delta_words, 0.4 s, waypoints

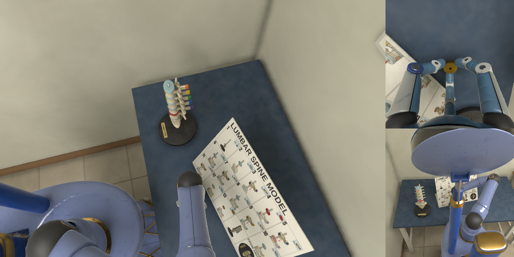R -32 978 165, 0 100 0, -80 0 60, 23, tips 0 -18 146, 17 10 146, -18 10 146. Base. Camera 1001, -3 91 42, 100 3 0

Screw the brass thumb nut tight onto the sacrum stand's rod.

R left 10 up 82 away 34 ccw 11 close 15t500507497i491495496m509495496 B499500500
